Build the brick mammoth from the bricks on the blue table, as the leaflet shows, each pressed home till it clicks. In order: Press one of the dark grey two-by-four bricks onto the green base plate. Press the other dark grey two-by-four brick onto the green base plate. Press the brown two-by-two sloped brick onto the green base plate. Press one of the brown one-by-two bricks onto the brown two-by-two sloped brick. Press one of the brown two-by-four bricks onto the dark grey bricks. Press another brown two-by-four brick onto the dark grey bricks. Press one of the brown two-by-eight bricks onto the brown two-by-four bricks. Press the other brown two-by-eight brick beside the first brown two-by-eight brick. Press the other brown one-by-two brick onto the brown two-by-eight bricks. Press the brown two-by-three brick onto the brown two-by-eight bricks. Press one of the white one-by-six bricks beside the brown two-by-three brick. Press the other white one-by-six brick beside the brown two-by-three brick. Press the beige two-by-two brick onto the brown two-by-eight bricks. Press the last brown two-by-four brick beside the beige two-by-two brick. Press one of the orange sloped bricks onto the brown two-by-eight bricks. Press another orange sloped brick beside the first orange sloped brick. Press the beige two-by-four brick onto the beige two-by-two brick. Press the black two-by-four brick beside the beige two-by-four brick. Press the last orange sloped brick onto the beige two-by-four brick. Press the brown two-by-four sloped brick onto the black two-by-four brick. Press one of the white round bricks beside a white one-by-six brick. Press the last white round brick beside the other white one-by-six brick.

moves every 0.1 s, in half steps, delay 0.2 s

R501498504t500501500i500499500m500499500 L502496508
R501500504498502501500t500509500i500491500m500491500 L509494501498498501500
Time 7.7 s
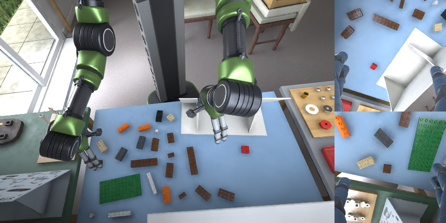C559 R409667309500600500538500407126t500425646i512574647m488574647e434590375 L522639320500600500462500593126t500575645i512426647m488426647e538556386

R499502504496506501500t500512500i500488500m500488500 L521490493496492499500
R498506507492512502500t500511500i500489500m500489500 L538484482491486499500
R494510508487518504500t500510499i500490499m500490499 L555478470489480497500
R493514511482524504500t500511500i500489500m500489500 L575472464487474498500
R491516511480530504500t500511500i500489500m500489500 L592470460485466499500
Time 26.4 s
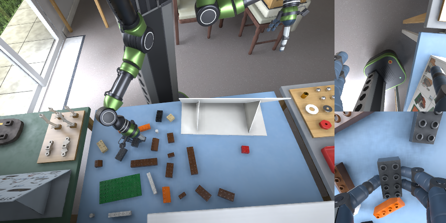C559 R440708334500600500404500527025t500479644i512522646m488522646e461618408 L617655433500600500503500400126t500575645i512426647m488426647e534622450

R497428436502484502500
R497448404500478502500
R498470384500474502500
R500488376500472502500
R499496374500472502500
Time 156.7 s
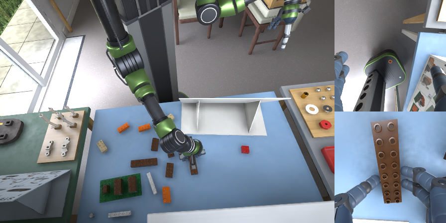C559 R508712312500600500400500490031t500476645i512524647m488524646e451620378 L617652433500600500503500400126t500575645i512426647m488426647e534620450

Rt500509497i500493498m500493498
Rt500520492i500485495m500485495
Rt500528486i500478491m500478491
Rt500527487i500478491m500478491
Rt500526488i500476491m500477491
Rt500525489
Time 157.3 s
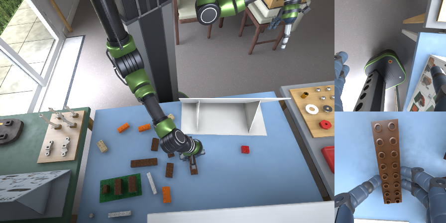C559 R508712312500600500400500490026t500479645i512522647m488522647e451620378 L617652433500600500503500400126t500575645i512426647m488426647e534620450

R498498500
R498488502
R498476502
R500464504
R500456502
R498444502
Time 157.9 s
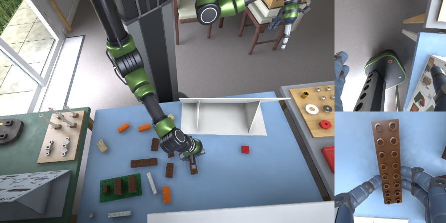C559 R508710312501600500400501490025t500480644i512522647m488522647e451620378 L618652433500600500503500400126t500575645i512426647m488426647e534620450

R496432500
R488418497500504502500
R475410489500508502500
R447418477500518502500
R414438466500528502500
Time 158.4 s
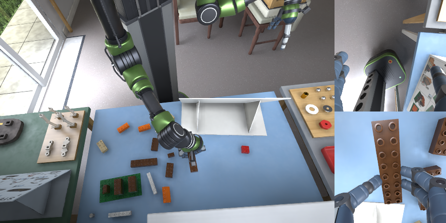C559 R507698311500600500400500491025t500480644i512522647m488522647e449620382 L617652433500600500503500400126t500575645i512426647m488426647e534620450

R392460460500538502500
R382474456500542502500
R378484458500542502500
R376488458500542504500
R374488459500544504500i500476490m500476490
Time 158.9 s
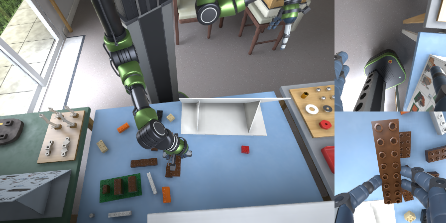C559 R490687304500600500401500512025t500480644i512522647m488522647e446620387 L617652433500600500503500400126t500575645i512426647m488426647e534620450

R372486457500544504500
R380486460500546504500
R392488466500548504500
R408492471500550504500
R421496474500550502500
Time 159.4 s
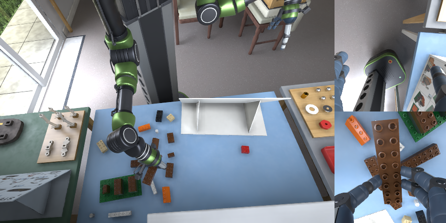C559 R466685296499600501409498541025t500480644i512522647m488522646e447620388 L617652433500600500503500400126t500575645i512426647m488426647e534620450

R431500478500552502500
R439504479500552502500t500524490
R443504481500552502500
R447502481500550502500
R447500483502550502500
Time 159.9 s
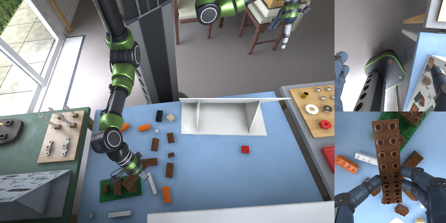C559 R451685291498600503428497570025t500479644i512522646m488522646e448620387 L617652433500600500503500400126t500575645i512426647m488426647e534620450

R447500485502550502500
R445502485502550502500
R445504485500550502500
R445514483500550502500
R447524483500548502500
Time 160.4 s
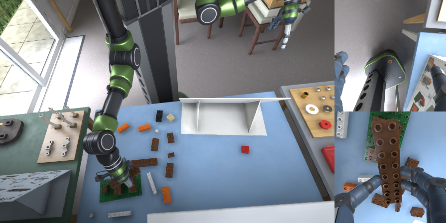C559 R441685287499600505456495590025t500479644i512522646m488522646e448620385 L617652433500600500503500400126t500575645i512426647m488426647e534620450

R457536488500540502500
R468544494500530502500
R482546497
R490544499
R496536500500504500500
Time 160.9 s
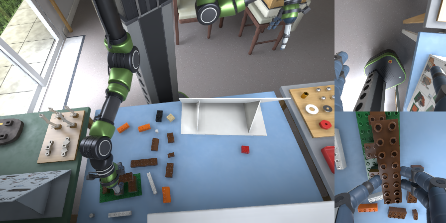C559 R433690285500600506481494598025t500479644i512522646m488522646e447620382 L617652433500600500503500400126t500575645i512426647m488426647e534620450

R498528502
R498518502
hold
hold
hold
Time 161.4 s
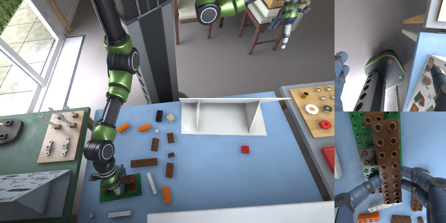C559 R432698284500600506485494599025t500479644i512522646m488522646e447620380 L617652433500600500503500400126t500575645i512426647m488426647e534620450

hold
R502500502498500500500
R502504502496498500500
R502506502
R502508502
R500506502498500500500
R500506502
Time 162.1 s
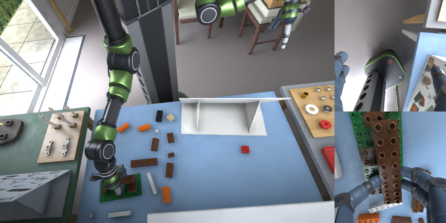C559 R432699284499600505485495599025t500479644i512522646m488522646e447620381 L617652433500600500503500400126t500575645i512426647m488426647e534620450

R500506502
R500506502
hold
R498502502
hold
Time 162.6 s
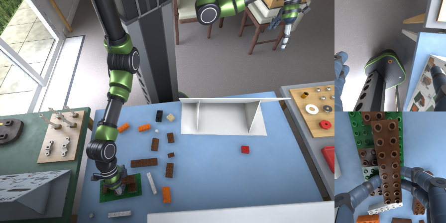C559 R432700284499600504485496599025t500479644i512521646m488522646e447620381 L617652433500600500503500400126t500575645i512426647m488426647e534620450

hold
R498506502
R498510504
R498516504
R500520504
R500522504
R500526504
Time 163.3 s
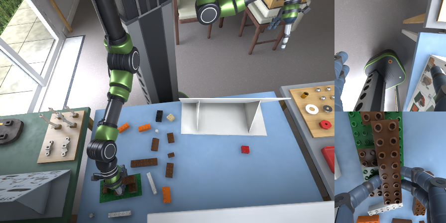C559 R432700284499600503485497599025t500479644i512521646m488521646e447620381 L618652434500600500503500400126t500575645i512426647m488426647e534620450

R500530504t500526488i500478492m500478492
R500528502
R500528504
hold
hold
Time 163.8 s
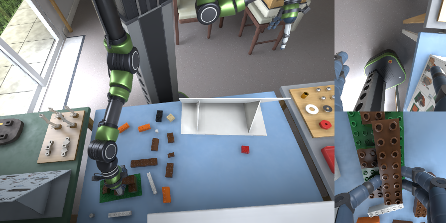C559 R432701284499600503485497599025t500480644i512522646m488522646e447620380 L618652434500600500503500400126t500575645i512426647m488426647e534620450

R500526506
R500520506
R500514506
R500508504
R500504504
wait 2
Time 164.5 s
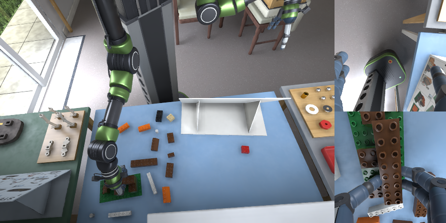C559 R432701284499600503485497599025t500480643i512522646m488522646e447620380 L618652434500600500503500400126t500575645i512426647m488426647e534620450

hold
hold
R500498504t500513496i500488497m500488497
R498488504t500501500i500499500m500499500
R498476504t500499500i500501500m500501500
R498462504t500498500i500503500m500503500
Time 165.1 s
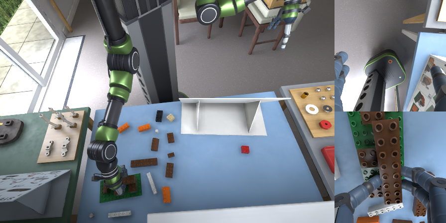C559 R432701284499600504485496599026t500479644i512523646m488523646e447620380 L617652433500600500503500400126t500575645i512426647m488426647e534620450

R498450504t500497499i500503499m500503499
R498440504500498500500t500492500i500508500m500508500 L498500502
R502434506500488500500t500482501i500516500m500516500
R507432510500478500500t500476501i500522500m500522500
R513444517498466500500t500472501i500526500m500526500
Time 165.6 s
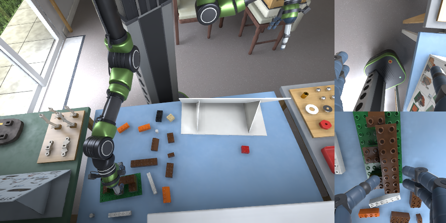C559 R432693285499600504484496599039t500473644i512529646m488529646e447620383 L617652433500600500503500400126t500575645i512426647m488426647e534620450

R517458523498458498500t500473500i500525500m500525500
R519474527498452498500t500475501i500524501m500528500
R522486529500450498500
R522494529500450498500t500490500i500512499
R523498527500450498500t500495499
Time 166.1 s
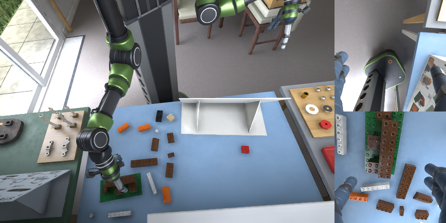C559 R435684288499600502461497592117t500433646i512566648m488568647e448620387 L617652433500600500503500400126t500575645i512426647m488426647e534620450

R523500527500450498500
R523502527498450498500
R522504529498450498500t500499500
R524504529500450498500
R522504529500450498500
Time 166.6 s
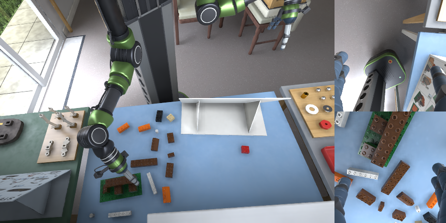C559 R440684294499600501432498573126t500426645i512574647m488574647e449620389 L617652433500600500503500400126t500575645i512426647m488426647e534620450

R521504527500450498500
R521504527500450498500
R521504525500448498500
R521504525500448498500
R521504525500450498500
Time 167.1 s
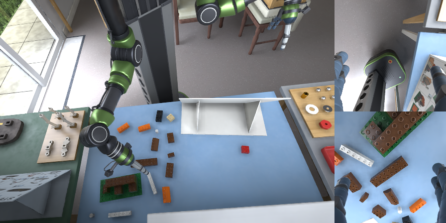C559 R444685299499600501411499546126t500425646i512574647m488574647e449620390 L617652433500600500503500400126t500575645i512426647m488426647e534620450

R519508527500450498500
R519516527500450498500
R521530527500452498500
R521544525500454498500
R515558519500466498500
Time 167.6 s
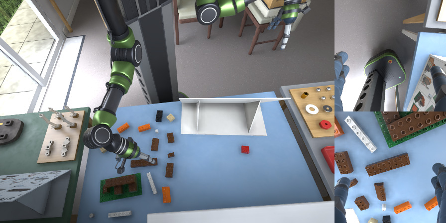C559 R449687304499600500401499513126t500425646i512574647m488574647e449620390 L617652433500600500503500400126t500575645i512426647m488426647e534620450

R509566512
R502564508500490500500
R500558504
R498548504
R498540504
